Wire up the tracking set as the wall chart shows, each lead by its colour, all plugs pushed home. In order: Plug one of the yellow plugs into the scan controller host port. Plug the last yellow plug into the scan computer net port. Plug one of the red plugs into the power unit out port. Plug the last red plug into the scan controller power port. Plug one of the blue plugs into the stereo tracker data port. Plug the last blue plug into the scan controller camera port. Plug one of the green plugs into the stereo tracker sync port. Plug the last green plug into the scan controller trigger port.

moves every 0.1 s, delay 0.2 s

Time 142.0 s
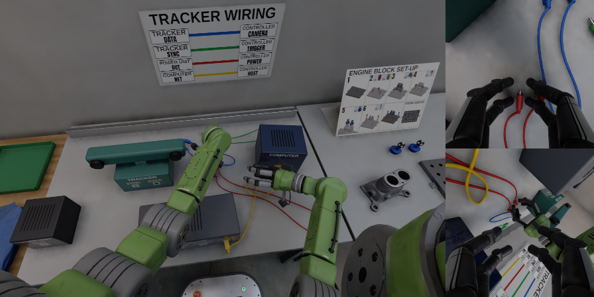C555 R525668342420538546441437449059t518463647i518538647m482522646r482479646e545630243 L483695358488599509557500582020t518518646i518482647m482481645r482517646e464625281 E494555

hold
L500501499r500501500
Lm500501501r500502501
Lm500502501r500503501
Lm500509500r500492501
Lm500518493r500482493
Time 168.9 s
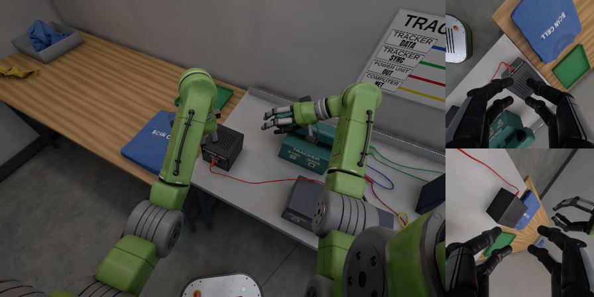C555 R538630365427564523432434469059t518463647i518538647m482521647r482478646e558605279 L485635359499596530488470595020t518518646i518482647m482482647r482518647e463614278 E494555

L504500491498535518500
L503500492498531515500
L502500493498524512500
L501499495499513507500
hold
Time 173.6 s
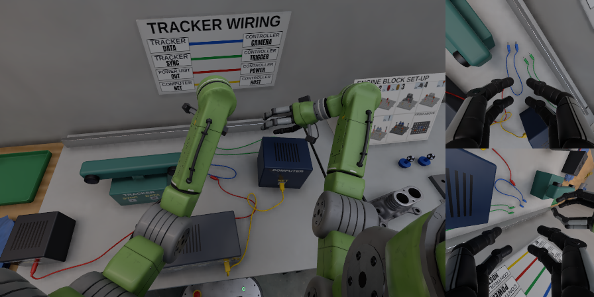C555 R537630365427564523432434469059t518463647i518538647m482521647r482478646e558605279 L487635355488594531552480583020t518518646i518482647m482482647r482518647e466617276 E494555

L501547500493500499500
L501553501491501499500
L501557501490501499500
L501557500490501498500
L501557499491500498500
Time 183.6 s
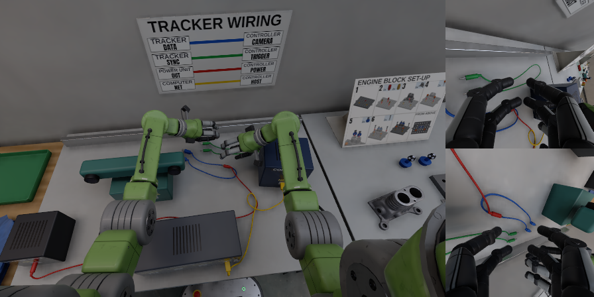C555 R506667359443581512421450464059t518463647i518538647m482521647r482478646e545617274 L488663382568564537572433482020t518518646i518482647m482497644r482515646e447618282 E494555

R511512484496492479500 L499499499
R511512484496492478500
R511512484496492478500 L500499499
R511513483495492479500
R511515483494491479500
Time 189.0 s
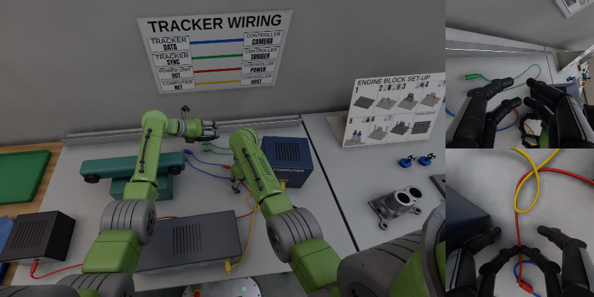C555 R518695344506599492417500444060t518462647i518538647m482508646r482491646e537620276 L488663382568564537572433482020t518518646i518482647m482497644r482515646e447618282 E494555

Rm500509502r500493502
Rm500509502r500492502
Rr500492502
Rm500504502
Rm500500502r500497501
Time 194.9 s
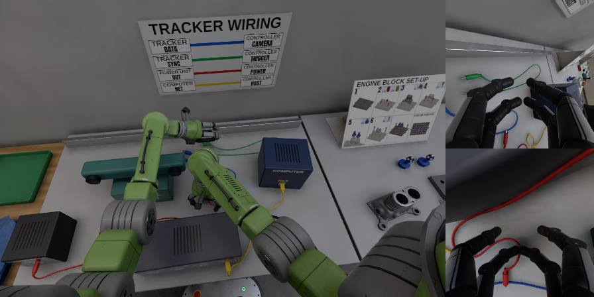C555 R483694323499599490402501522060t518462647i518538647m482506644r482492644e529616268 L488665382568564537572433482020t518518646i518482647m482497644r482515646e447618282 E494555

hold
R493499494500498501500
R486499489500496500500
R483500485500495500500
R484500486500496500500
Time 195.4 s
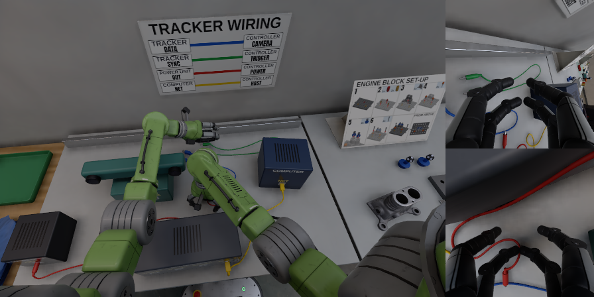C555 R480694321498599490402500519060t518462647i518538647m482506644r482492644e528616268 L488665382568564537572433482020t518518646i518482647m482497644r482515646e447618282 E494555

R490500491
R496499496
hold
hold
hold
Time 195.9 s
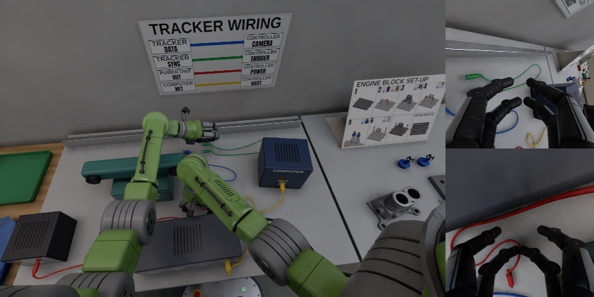C555 R476694318499599490401500516060t518462647i518538647m482506644r482492644e527616267 L488665382568564537572433482020t518518646i518482647m482497644r482515646e447618282 E494555

hold
Rm500498500r500503500
Rm500513503r500487503
hold
Rm500513502
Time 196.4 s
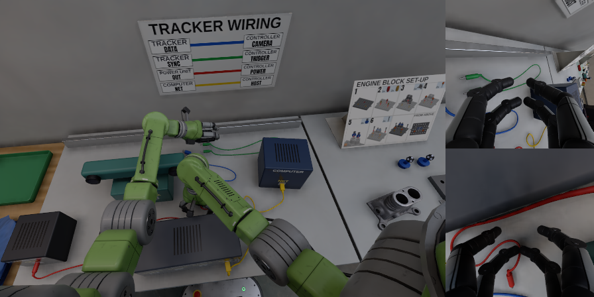C555 R476694318499599490401500516060t518462647i518538647m482508645r482490645e527616267 L488665382568564537572433482020t518518646i518482647m482497644r482515646e447618282 E494555

hold
Rr500498500
hold
Rr500499500
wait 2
R504485505501499502500
R509471512502498504500
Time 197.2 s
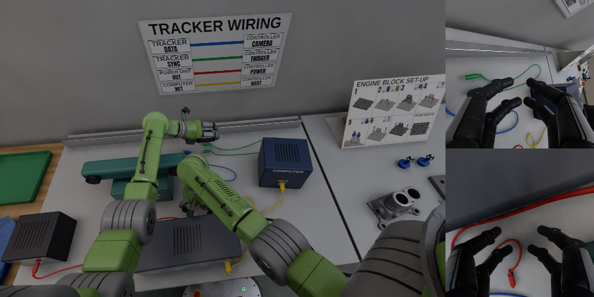C555 R476694318499599490401500516060t518462647i518538647m482521647r482479647e527616267 L488665382568564537572433482020t518518646i518482647m482497644r482515646e447618282 E494555

R517463523504496509500
R524465532506495512500
R529466538508494515500
R529468540509493517500
R530469540510493518500
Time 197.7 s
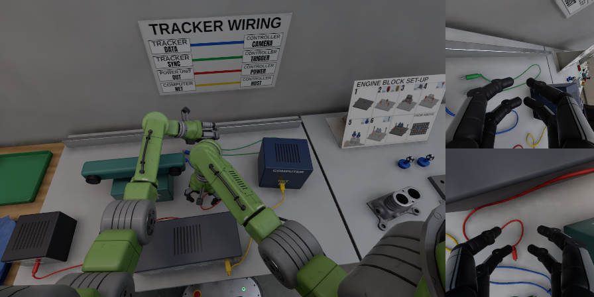C555 R483680329485599496402486509060t518462647i518538647m482521647r482479647e535614266 L488665382568564537572433482020t518518646i518482647m482497644r482515646e447618282 E494555

R530469540511493518500 L500499497500500501500
R531468538513493518500 L502499485498500506500
R533468534513494518500 L504500471495499511500
R538468527513494518500 L504501464493499516500
R542467522513494517500 L504505463492499519500
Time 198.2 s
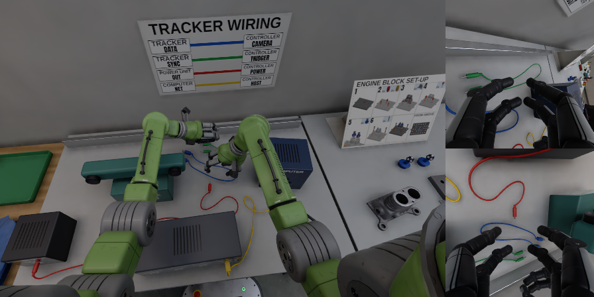C555 R498663349454588510411455491060t518462647i518538647m482521647r482479647e543614267 L489665378564568536576437483020t518518646i518482647m482497644r482515646e449619277 E494555

R545467518513495516500 L502510468491499520500
R544468517511496514500 L499515472490499521500
R538473515509497510500 L497519476491499521500
R529478513506498507500 L496522477491498521500
R516487506503499504500 L496525475491498521500
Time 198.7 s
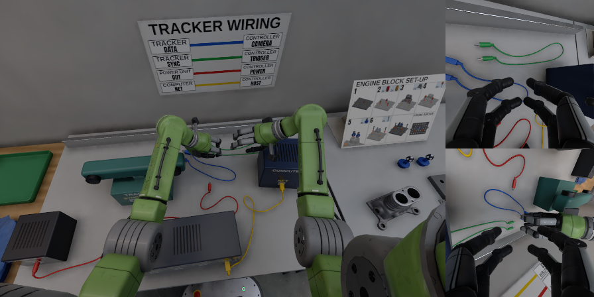C555 R518646361430568522429436472060t518462647i518538647m482521647r482479647e551612273 L488671363537589525593464493020t518518646i518482647m482497644r482515646e453619270 E494555

L495526474491499520500
L495526474493499517500
L496522477494499514500
L497514485
L498505494499500503500
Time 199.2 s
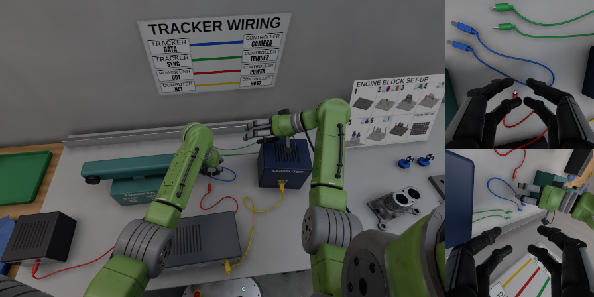C555 R524642364427564523432434469060t518462647i518538647m482521647r482479647e552611274 L485684350505599513600495498020t518518646i518482647m482497644r482515646e459619268 E494555

hold
hold
hold
L500499499
R499499499
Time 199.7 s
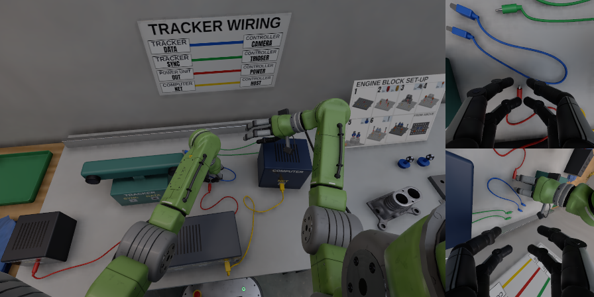C555 R524642364427564523432434469060t518462647i518538647m482521647r482479647e552611274 L485687347500599511600500499020t518518646i518482647m482497644r482515646e459619268 E494555

R498499499
hold
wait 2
Lm500487502r500503501
hold
Lm500488502
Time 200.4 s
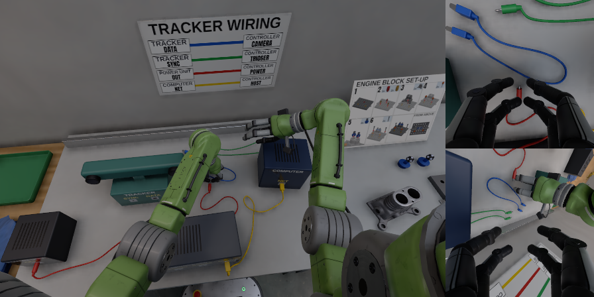C555 R524642364427564523432434469060t518462647i518538647m482521647r482479647e552611274 L485687348500599511600500499020t518518646i518482647m482495644r482515646e459619268 E494555

Lm500494501
hold
hold
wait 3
L499509498
L498519498500499500500
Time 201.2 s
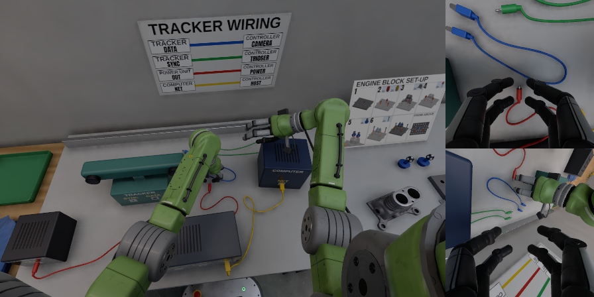C555 R524642364427564523432434469060t518462647i518538647m482521647r482479647e552611274 L485687348500599511600500499020t518518646i518482647m482483646r482517647e459619268 E494555

L498523498
L499518499
L499513499
L499509498
L500504499
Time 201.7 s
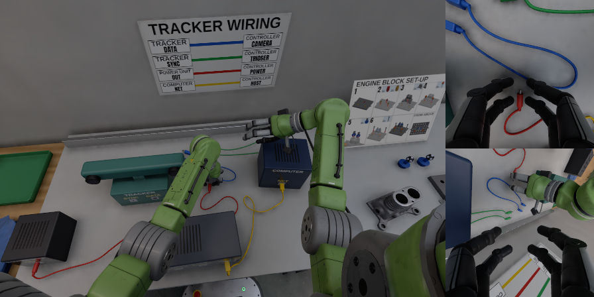C555 R524642364427564523432434469060t518462647i518538647m482521647r482479647e552611274 L485696347500599510600500500020t518518646i518482647m482483646r482517647e459621269 E494555

hold
Lm500499501r500502501
Lr500503501
L499502498m500509501r500493501
Lm500517493r500482493
Lr500483492
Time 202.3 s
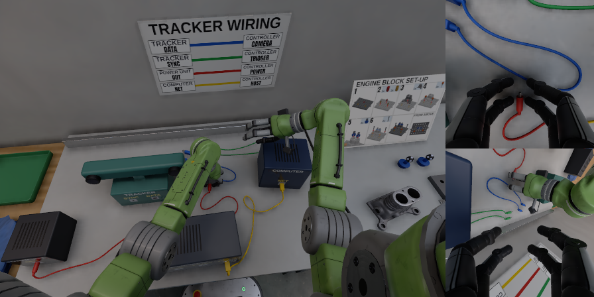C555 R524642364427564523432434469060t518462647i518538647m482521647r482479647e552611275 L485697348500599510600500500020t518518646i518482647m482483646r482517646e459622269 E494555

Lm500508495r500490494
Lm500509496
Lr500492497
hold
hold
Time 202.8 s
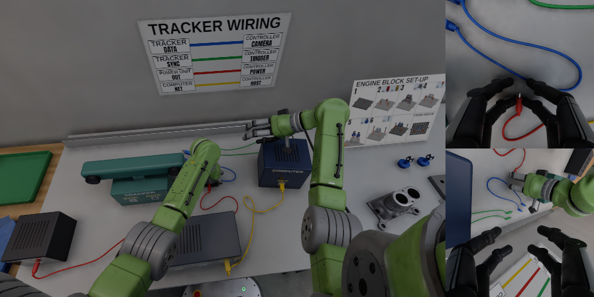C555 R524642364427564523432434469060t518462647i518538647m482521647r482479647e552611275 L485697347500599511600500500019t518517646i518482647m482488645r482511644e459622269 E494555

hold
hold
L499497499
L499493499
L500483502501500498500
L501474506502500496500
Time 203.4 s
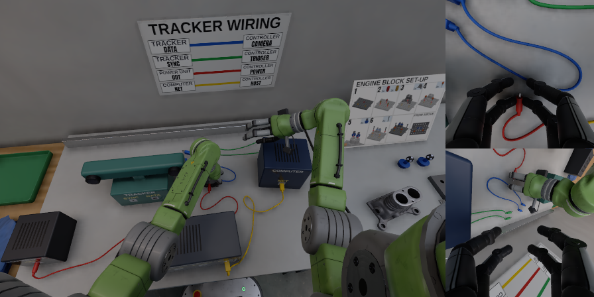C555 R524642364427564523432434469060t518462647i518538647m482521647r482479647e552611274 L484697347500599511600500500020t518518646i518482647m482488645r482512645e459622268 E494555

L503466513504500490500e494496501
L504462518506501485500e491497501
L503462521508501482500e490497501
L503465521508501482500e490497502
L503468520508501481500e490498503
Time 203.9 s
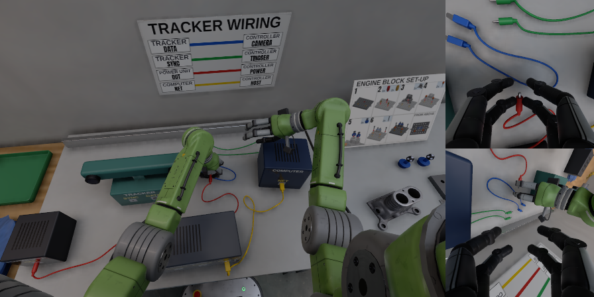C555 R524641364427564523432434469060t518462647i518538647m482521647r482479647e552611274 L486681354516597517599484498020t518518646i518482647m482488645r482512645e456619268 E494555

R498501499 L503470520509502481500e490499504
R491507499e500500501 L503473521509502481500e490501506
R482516500 L502478523508501481500
R472525501499499499500 L500486529508501481500
R466530502498498499500 L498494534509501482500
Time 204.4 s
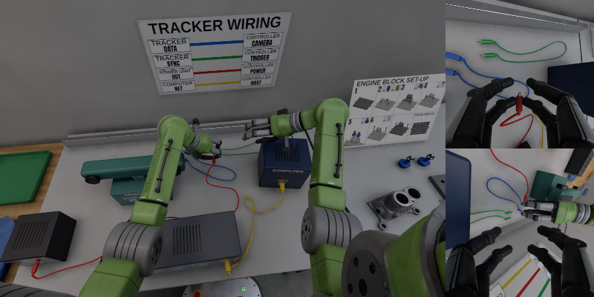C555 R522643364427564523432433469060t518462647i518538647m482521647r482479647e551611274 L489666365546583530588454491020t518518646i518482647m482488645r482512645e451619270 E494555

R464533503498498499500 L496502534508501485500
R466532503498498499500 L495505530506500488500
R472527501 L496504518
R478519500499499499500
R488510499 L500499498501500500500
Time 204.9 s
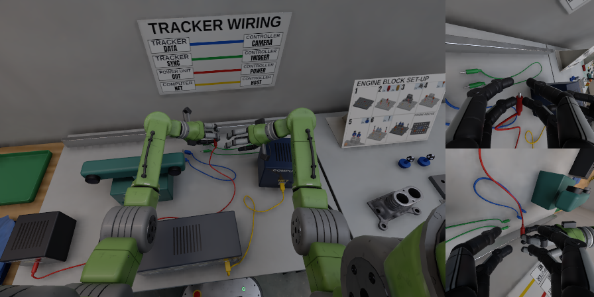C555 R505659365427566518432433469060t518462647i518538647m482521647r482479647e547616276 L489664381567564538573434484020t518518646i518482647m482488645r482512645e447618280 E494555

hold
hold
R500499499
hold
hold
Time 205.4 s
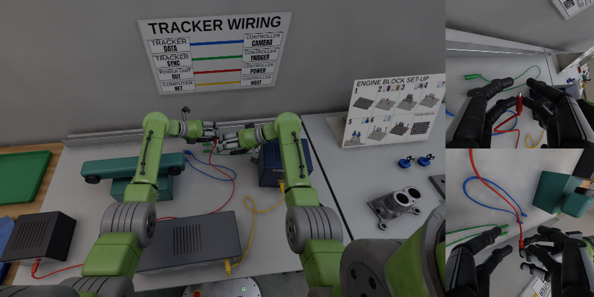C555 R501663366427567517432434469060t518462647i518538647m482521647r482479647e546617278 L489664382567563539573434483020t518518646i518482647m482488645r482512645e447618281 E494555

L501500499
R500499499 L501500499
hold
hold
R493506502501499500500
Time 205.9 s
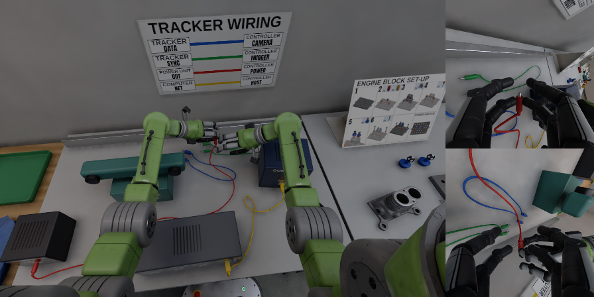C555 R501663366427567517432434469060t518462647i518538647m482521647r482479647e546617277 L489664382567564538573434483020t518518646i518482647m482488645r482512645e447618281 E494555

R486512504502499500500
R483515504502499500500
R484513503502499500500
R487511502
R490507501
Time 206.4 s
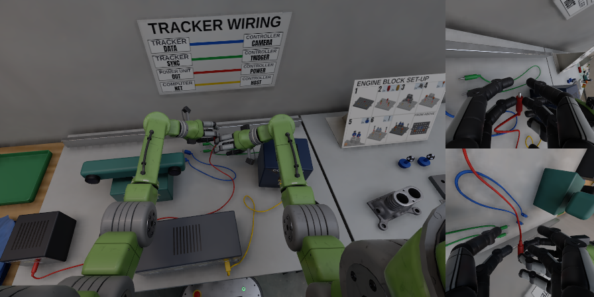C555 R496668367427566517433434466060t518462647i518538647m482521647r482479647e544618280 L489664382567564538573434483020t518518646i518482647m482488645r482512645e447618281 E494555

R495504499
hold
hold
hold
hold
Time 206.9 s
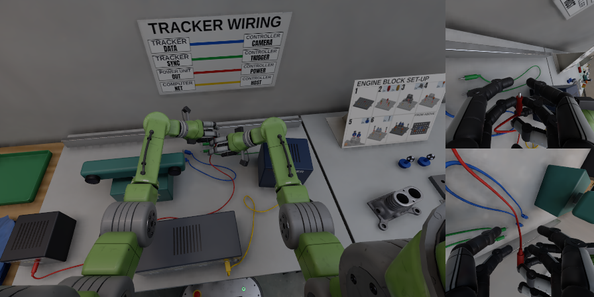C555 R492671368427566517433434466060t518462647i518538647m482521647r482479647e543619281 L489664382567564538573434483020t518518646i518482647m482488645r482512645e447618281 E494555

hold
Rm500486498r500515497
Rm500483494r500517494
Rm500483494r500517494
Rm500485494r500513495
Rm500483492r500515493
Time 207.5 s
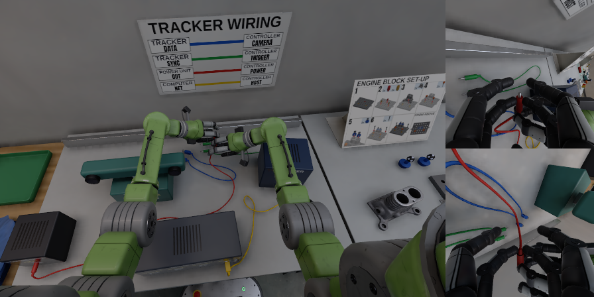C555 R492671368427566517433434466060t518462647i518538647m482510644r482491643e544619280 L489664382567564538573434483020t518518646i518482647m482488645r482512645e447618281 E494555

Rm500484491r500516492
hold
hold
hold
hold
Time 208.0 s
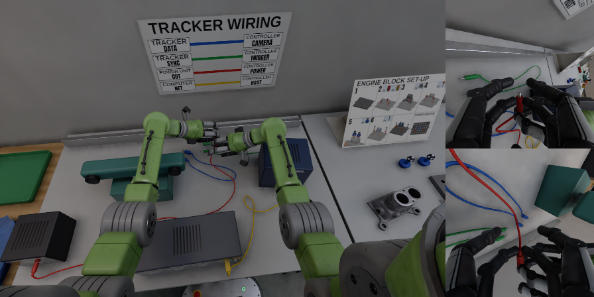C555 R492671368427566517433434466060t518462647i518538647m482509643r482492643e543619281 L489664382567564538573434483020t518518646i518482647m482488645r482512645e447618281 E494555

hold
R501498499
hold
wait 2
Lm500490499r500510499
Lm500492498r500508498
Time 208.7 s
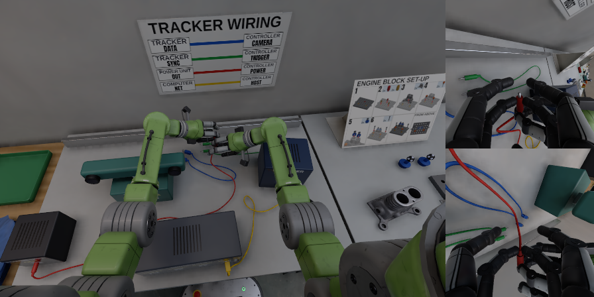C555 R492671368427566517433434466060t518462647i518538647m482509643r482492643e544619281 L489664382567564538573434483020t518518646i518482647m482488645r482512645e447618281 E494555

Lm500492498r500508498
Lm500495501r500504501
Lm500499503r500500503
Lm500502503r500498503
Lm500503502
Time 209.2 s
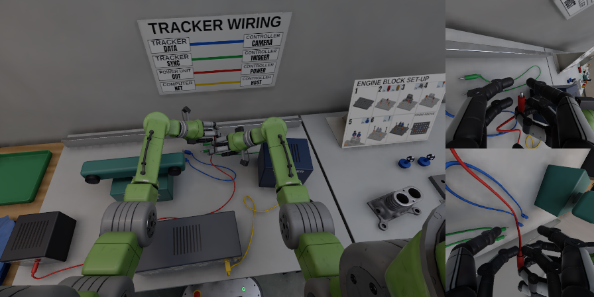C555 R493671368427566517433434466060t518462647i518538647m482509643r482492643e544619280 L489664382567564538573434483020t518518646i518482647m482480644r482521644e447618281 E494555

hold
hold
Lr500499500
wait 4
L500499498
hold
hold
hold
L488490494
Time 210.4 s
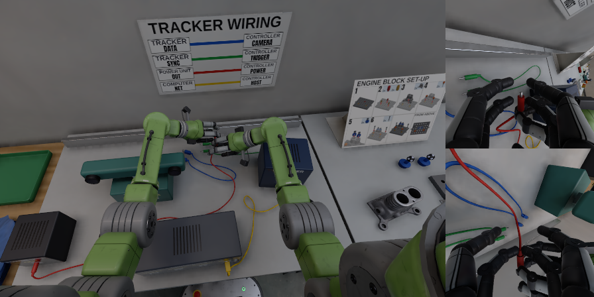C555 R492671368427566517433434466060t518462647i518538647m482509643r482492643e544619281 L489664382567564538573434483020t518518646i518482647m482482646r482518646e447618281 E494555

L476481491
L462477495
R499499499500501499500 L453480502
R495497505498504495500 L447485511
R491494512495507490500 L446490516
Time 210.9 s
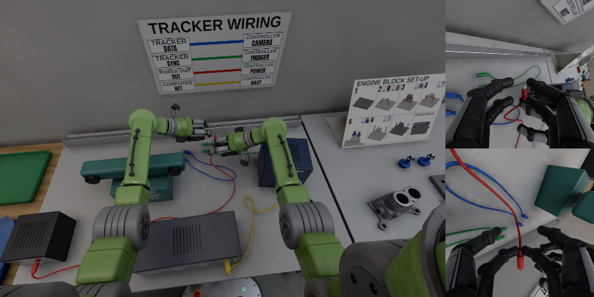C555 R492671368427566518432435466060t518462647i518538647m482509643r482492643e543619281 L475657381567563539573434483020t518518646i518482647m482482646r482518646e442616280 E494555

R488491517493511485500 L447492519
R487491518493513483500 L448492519
R488491516493515482500 L456493515
R489490514494515482500 L466494510
R489490514496516482500 L481496504
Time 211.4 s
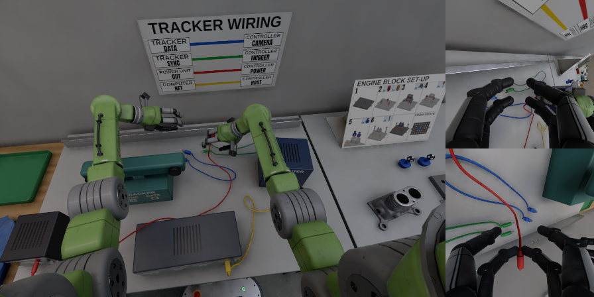C555 R488668376449584521414451487060t518462647i518538647m482509643r482492643e537612287 L449653390568563538572433483020t518518646i518482647m482482646r482518646e430606291 E494555

R489491514497516482500
R489492515498517482500
R489492516498517483500 L502498499
R489492516499515485500
R490492514501511488500
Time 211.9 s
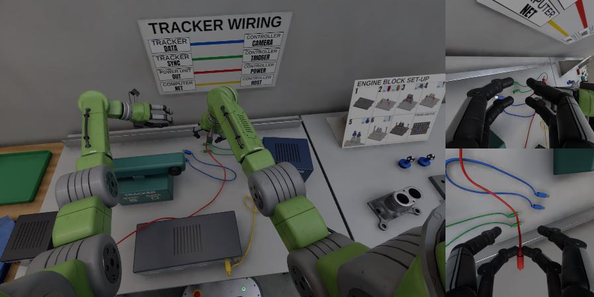C555 R483665385484596525403480516060t518462647i518538647m482509643r482492643e524601298 L444652391567563538573434483020t518518646i518482647m482482646r482518646e427604294 E494555

R494495507501506493500
hold
hold
hold
hold
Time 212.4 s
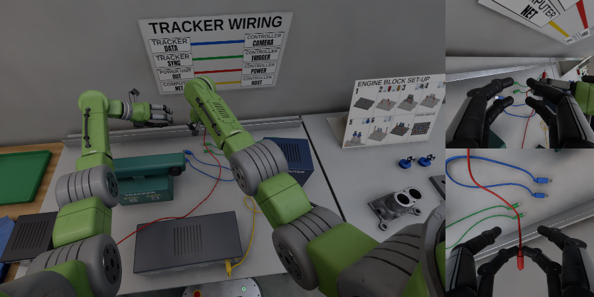C555 R481663388498597526404491527060t518462647i518538647m482509643r482492643e517595303 L445652391567564538573434483020t518518646i518482647m482482646r482518646e428604294 E494555

hold
R501499500 L501500500
hold
L502499499
hold
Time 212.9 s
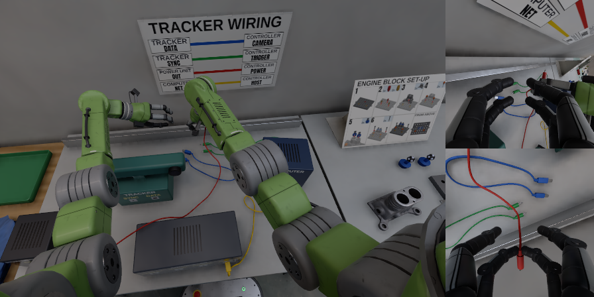C555 R480663389498597526404491526060t518462647i518538647m482509643r482492643e517595303 L445652391567563538573434483020t518518646i518482647m482482646r482518646e428604294 E494555

R502499498
hold
B500502504
B502508515
B504518532
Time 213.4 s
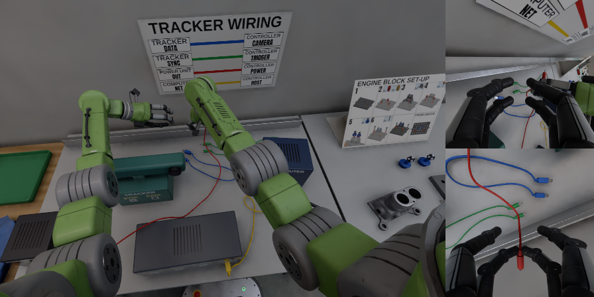C555 R480663389497597526404490526060t518462647i518538647m482509643r482492643e517595303 L445652391567564538573434483020t518518646i518482647m482482646r482518646e427604294 E494555

B505527548
B505534560
B506539569
B506541573
B506540572
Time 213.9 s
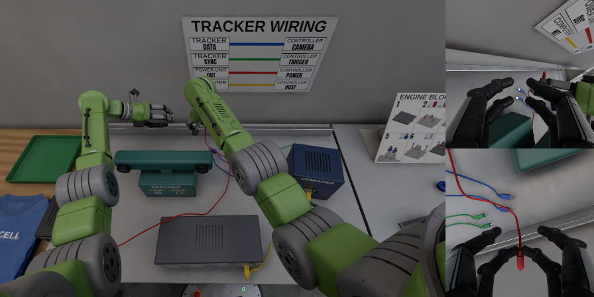C555 R480663388497597526404490526060t518462647i518538647m482509643r482492643e516595302 L444652391567564538573434483020t518518646i518482647m482482646r482518646e427604293 E494555

B505536566
R505498497 B505531556
B504523542
B503514526
hold
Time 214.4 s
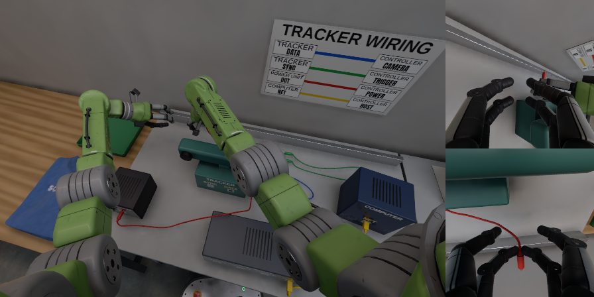C555 R482663388498597526404491526060t518462647i518538647m482509643r482492643e519595303 L446652391567563539572433483020t518518646i518482647m482482646r482518646e430604294 E494555

hold
hold
hold
hold
hold
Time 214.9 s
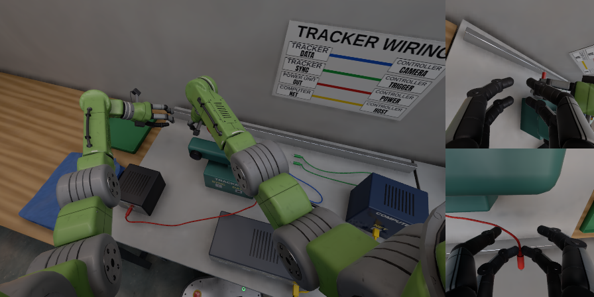C555 R480663389497597526404490526060t518462647i518538647m482509643r482492643e516595303 L445652391567564538573434483020t518518646i518482647m482482646r482518646e427604294 E494555

hold
hold
hold
hold
hold
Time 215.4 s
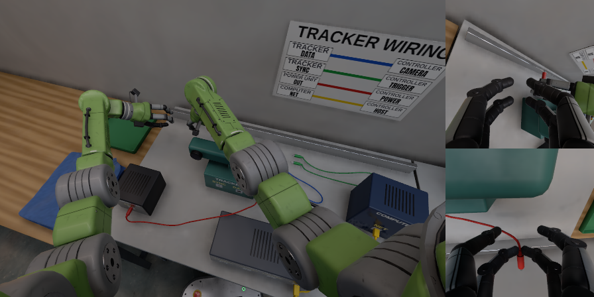C555 R481663389498597526404491526060t518462647i518538647m482509643r482492643e517595303 L445652391567563538573433483020t518518646i518482647m482482646r482518646e428604294 E494555

hold
hold
R490489496499498499500e493497504 L485494497e499497503
R479478494498496499500e487490506 L470489495e484488505
R469467492497494498500 L463486495e480484506
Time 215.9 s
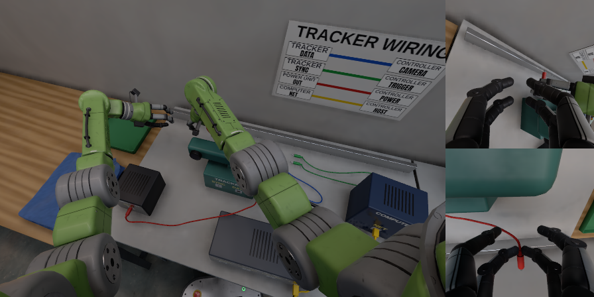C555 R479662388498597525404491526060t518462647i518538647m482509643r482492643e516594303 L443651391567564538573434483020t518518646i518482647m482482646r482518646e427603294 E494555

R464463489495493498500 L467486495
R464463482494491498500 L480492496
R467465474494490498500
R479476462494489499500 L501499498
R493491450494490498500
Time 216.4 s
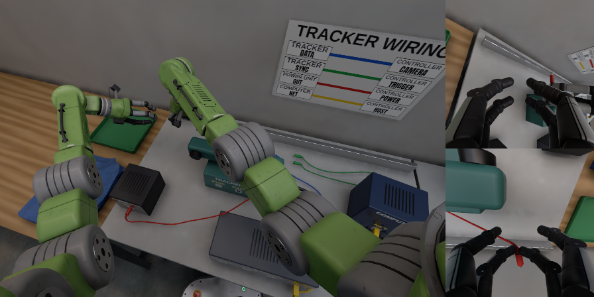C555 R463645381498598517401496513060t518462647i518538647m482502640r482492644e507582305 L430646390567563538573433483020t518518646i518482647m482482646r482518646e420598295 E494555

R503501443494491498500
R506503442494492499500 L503498498
R507504442494493499500
R506505444495494498500
R505508445495495498500
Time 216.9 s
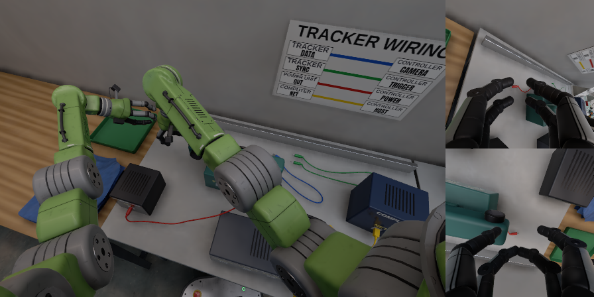C555 R462644355498600509400498498060t518462647i518538647m482502640r482492643e512587289 L430646390567563538573433483020t518518646i518482647m482482646r482518646e420598296 E494555

R506513447495495499500
R510526455496495499500
R513539466496496499500
R515548476497497499500
R515551483498498500500
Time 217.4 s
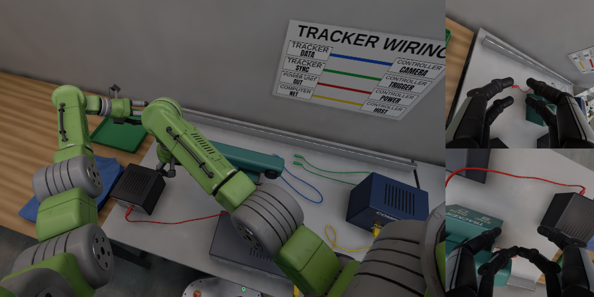C555 R465654331499600503401500490060t518462647i518538647m482502640r482492643e520594274 L430646390567563538573433483020t518518646i518482647m482482646r482518646e420598296 E494555

R515552486498498500500
R514550487
R512542488
R510532490
R506518494500499500500
